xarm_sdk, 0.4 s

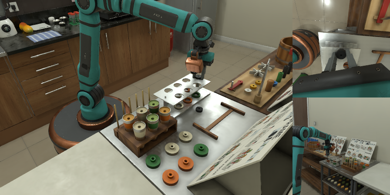R 732 108 85, 0 -1 -100, 100 1 0, 29. Camera 997 -751 570, -46 69 -56, 85 52 -5
arm.set_servo_cartesian([732.1, 108.3, 84.9, -179.8, 0.3, 90.6])
arm.set_gripper_position(228)

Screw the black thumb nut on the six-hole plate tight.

arm.set_servo_cartesian([733.1, 108.6, 84.6, -180.4, 0.3, 87.3])
arm.set_gripper_position(2)
